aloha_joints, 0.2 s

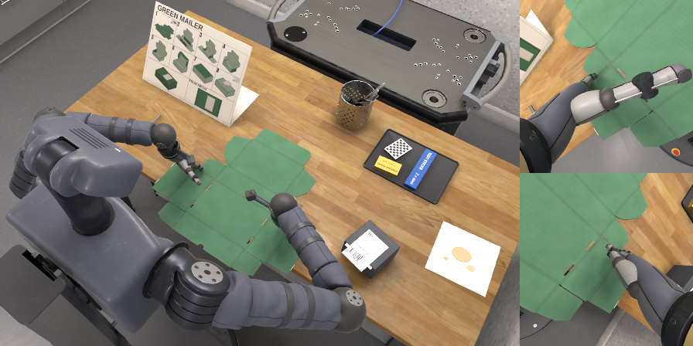R joints 51 48 -78 111 54 -79 57, 405 -182 793, -49 -6 -87, 86 9 -50, 28, tips 55 104 74, 26 141 101, 6 153 103, -18 145 97, -40 123 85. L joints 44 51 -70 114 52 -81 56, 395 196 794, -49 3 -87, -87 7 49, 96, tips 123 -3 32, 27 -144 97, -2 -151 105, -18 -145 97, -38 -123 85. Torso joints 706. Base. Camera -102 -491 2063, 45 32 -83, 59 -81 0
[0.770, 0.883, -1.228, 1.983, 0.902, -1.413, 0.975, 1.00, 0.123, -0.003, 0.032, 0.027, -0.144, 0.097, -0.002, -0.151, 0.105, -0.018, -0.145, 0.097, -0.038, -0.123, 0.085, 0.896, 0.838, -1.365, 1.940, 0.937, -1.386, 1.001, 0.29, 0.055, 0.104, 0.074, 0.026, 0.141, 0.101, 0.006, 0.153, 0.103, -0.018, 0.145, 0.097, -0.040, 0.123, 0.085, 0.706, 0.000, 0.000, 0.000]

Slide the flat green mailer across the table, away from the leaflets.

[0.795, 0.900, -1.214, 1.989, 0.950, -1.436, 0.939, 1.00, 0.122, 0.000, 0.031, 0.027, -0.144, 0.097, 0.000, -0.152, 0.104, -0.018, -0.145, 0.097, -0.038, -0.122, 0.086, 0.939, 0.858, -1.368, 1.952, 1.011, -1.409, 0.959, 0.25, 0.055, 0.104, 0.074, 0.027, 0.143, 0.097, 0.009, 0.144, 0.111, -0.018, 0.144, 0.098, -0.040, 0.123, 0.085, 0.708, 0.000, 0.000, 0.001]
